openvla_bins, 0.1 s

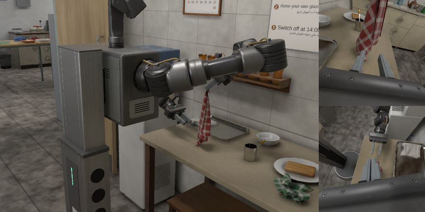R 232 -90 1482, -59 52 62, 50 -37 78, 1. L 141 82 1634, 59 55 -59, -77 18 -61, 34. Base. Camera 689, 2 -95 -31

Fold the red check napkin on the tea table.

128 128 128 128 128 128 0 128 128 128 128 128 128 79 128 128 128
